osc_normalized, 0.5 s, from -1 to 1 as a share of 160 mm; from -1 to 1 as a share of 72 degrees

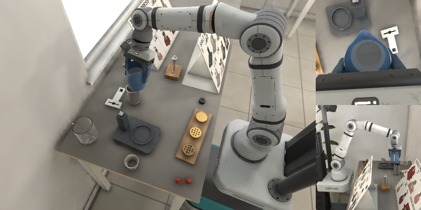R 598 9 191, 5 34 -94, 99 -15 0, 76. Base. Camera 312 505 794, 21 -54 -82, -93 -37 1

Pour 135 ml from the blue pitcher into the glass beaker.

[0.279, 0.231, 0.009, -0.005, 0.004, 0.106, -0.21, 0.000, 0.000, 0.000]
